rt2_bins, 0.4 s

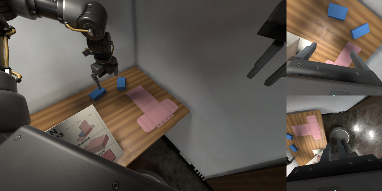R 384 -146 467, 0 1 -100, -42 -91 -1, 22. L 475 349 218, 3 13 -99, 96 -27 0, 110. Base. Head 20 50. Camera 122 26 629, 60 22 -77, 34 -94 0

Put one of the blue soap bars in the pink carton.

0 128 128 128 128 128 128 204 140 181 81 140 125 128 0 128 128 128 128 128
